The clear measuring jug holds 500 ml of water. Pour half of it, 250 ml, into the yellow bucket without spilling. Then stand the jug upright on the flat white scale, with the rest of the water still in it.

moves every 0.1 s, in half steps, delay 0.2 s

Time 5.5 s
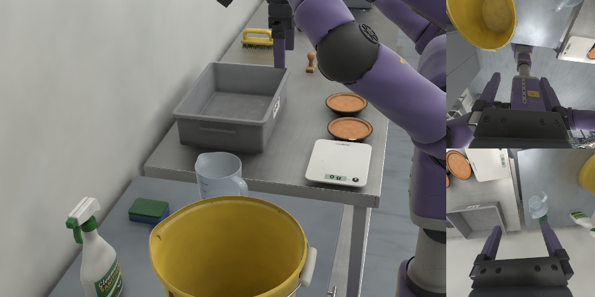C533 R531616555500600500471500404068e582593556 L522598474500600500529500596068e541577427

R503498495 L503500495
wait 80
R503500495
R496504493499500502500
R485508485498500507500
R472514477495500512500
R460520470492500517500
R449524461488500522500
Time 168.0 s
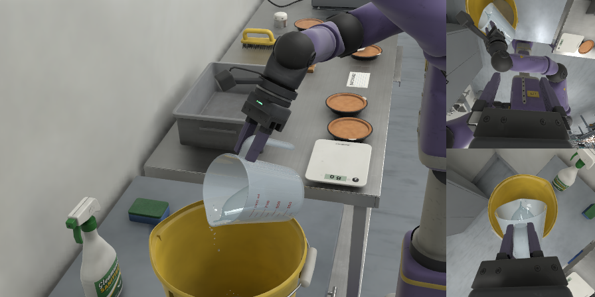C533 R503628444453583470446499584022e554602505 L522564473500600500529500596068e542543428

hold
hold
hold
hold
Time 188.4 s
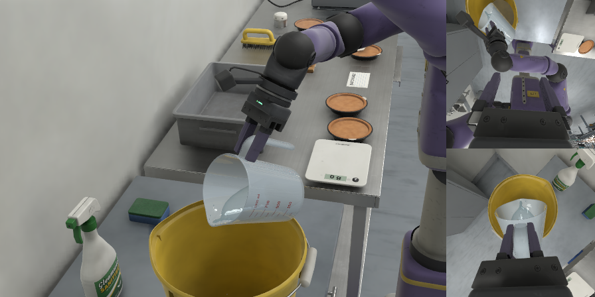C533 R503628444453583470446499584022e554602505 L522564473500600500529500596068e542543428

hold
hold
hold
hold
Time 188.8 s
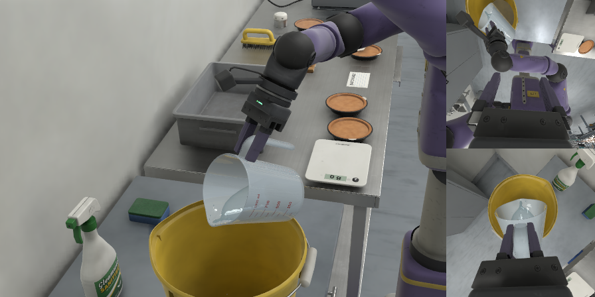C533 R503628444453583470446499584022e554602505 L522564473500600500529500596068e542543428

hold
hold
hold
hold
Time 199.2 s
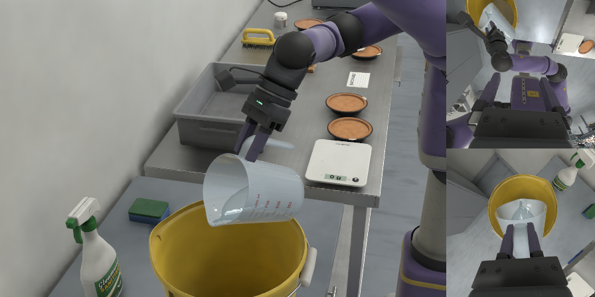C533 R503628444453583470446499584022e554602505 L522564473500600500529500596068e542543428

hold
hold
hold
hold
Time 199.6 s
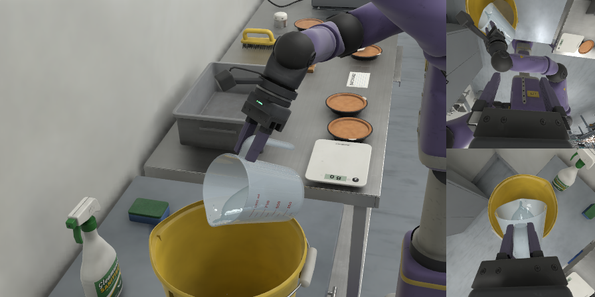C533 R503628444453583470446499584022e554602505 L522564473500600500529500596068e542543428

hold
hold
hold
hold
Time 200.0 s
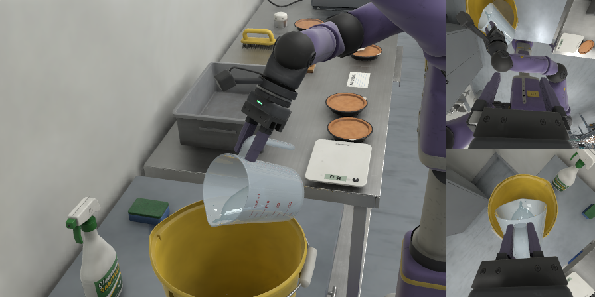C533 R503628444453583470446499584022e554602505 L522564473500600500529500596068e542543428

hold
hold
hold
hold
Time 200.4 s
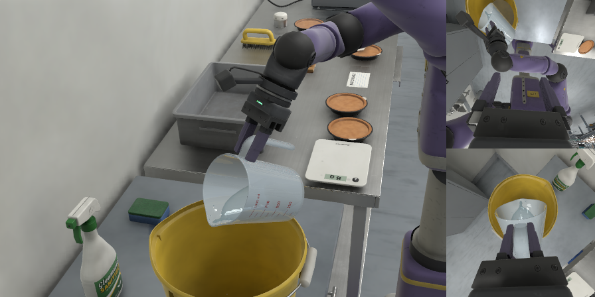C533 R503628444453583470446499584022e554602505 L522564473500600500529500596068e542543428

hold
hold
hold
hold
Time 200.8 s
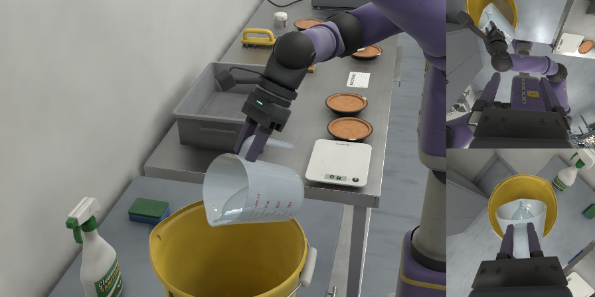C533 R503628444453583470446499584022e554602505 L522564473500600500529500596068e542543428

hold
hold
hold
hold
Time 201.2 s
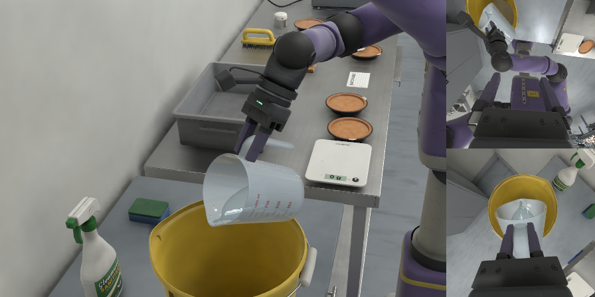C533 R503628444453583470446499584022e554602505 L522564473500600500529500596068e542543428

hold
hold
hold
hold
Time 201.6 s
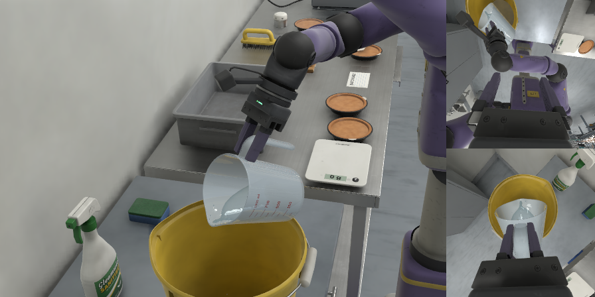C533 R503628444453583470446499584022e554602505 L522564473500600500529500596068e542543428

hold
hold
hold
hold
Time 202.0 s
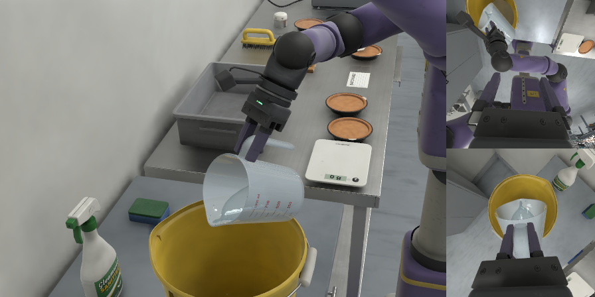C533 R503628444453583470446499584022e554602505 L522564473500600500529500596068e542543428

hold
hold
hold
hold
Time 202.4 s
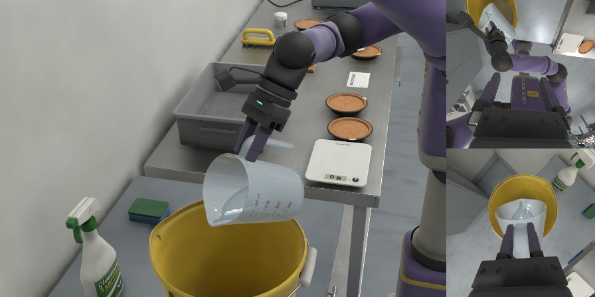C533 R503628444453583470446499584022e554602505 L522564473500600500529500596068e542543428

hold
hold
hold
hold
